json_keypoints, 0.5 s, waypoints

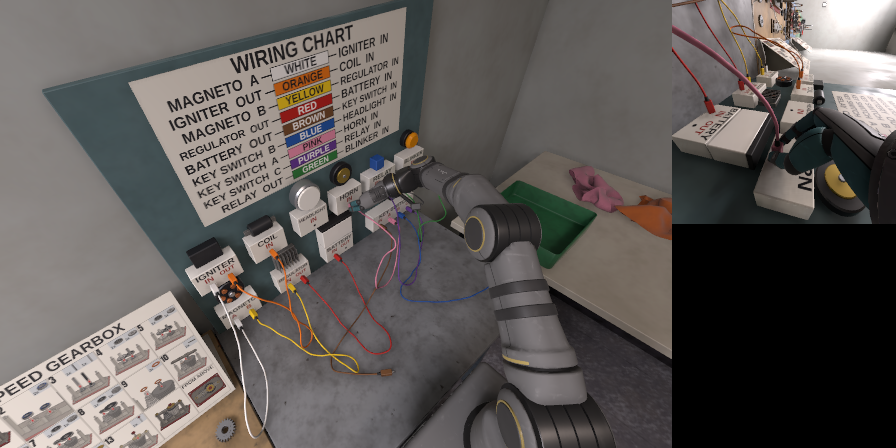R 637 -159 238, 74 10 -67, -1 99 14, 2, tips 15 29 104, 14 51 106, 6 38 53. Base. Camera 124 252 800, 60 -40 -69, -62 -78 -8
{"arm": {"points": [548.2, -171.1, 317.6, 636.9, -169.8, 236.0, 636.8, -147.7, 239.2], "thumb": [14.6, 29.4, 103.6], "index": [13.9, 50.8, 105.7], "middle": [5.7, 37.7, 52.7]}, "base": [0.0, 0.0, 0.000]}

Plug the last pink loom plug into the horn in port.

{"arm": {"points": [494.3, -169.4, 346.4, 572.7, -165.9, 254.3, 569.9, -134.7, 258.6], "thumb": [13.4, 22.6, 103.5], "index": [13.7, 57.6, 104.9], "middle": [5.7, 36.7, 57.7]}, "base": [0.3, -0.1, 0.000]}
